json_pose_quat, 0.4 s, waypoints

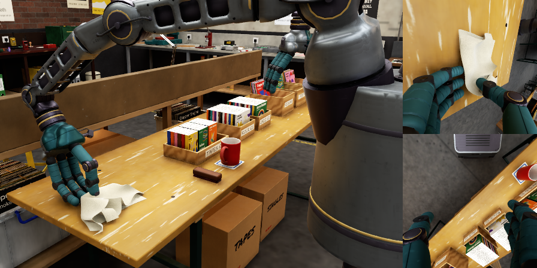R 722 -90 289, 0 0 -100, 0 100 0, 202, tips 0 -119 232, 37 116 235, 0 116 235, -37 116 235. L 371 767 40, -40 -40 -82, -58 -58 57, 34, tips 0 32 232, 37 -30 234, 0 -30 234, -37 -30 234. Camera -665 612 580, 92 -19 -33, -20 -98 1
{"right": {"position": [0.722, -0.090, 0.289], "rotation": [0.001, 0.000, -1.000, 0.001], "gripper": 0.202, "thumb": [0.000, -0.119, 0.232], "index": [0.037, 0.116, 0.235], "middle": [0.000, 0.116, 0.235], "ring": [-0.037, 0.116, 0.235]}, "left": {"position": [0.371, 0.767, 0.040], "rotation": [0.276, 0.881, -0.366, -0.115], "gripper": 0.034, "thumb": [0.000, 0.032, 0.232], "index": [0.037, -0.030, 0.234], "middle": [0.000, -0.030, 0.234], "ring": [-0.037, -0.030, 0.234]}}

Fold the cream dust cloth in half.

{"right": {"position": [0.708, -0.058, 0.293], "rotation": [0.010, -0.020, -1.000, -0.011], "gripper": 0.186, "thumb": [0.000, -0.108, 0.232], "index": [0.037, 0.105, 0.235], "middle": [0.000, 0.105, 0.235], "ring": [-0.037, 0.105, 0.235]}, "left": {"position": [0.379, 0.775, 0.070], "rotation": [0.277, 0.881, -0.366, -0.115], "gripper": 0.035, "thumb": [0.000, 0.033, 0.232], "index": [0.037, -0.030, 0.235], "middle": [0.000, -0.031, 0.234], "ring": [-0.037, -0.031, 0.234]}}
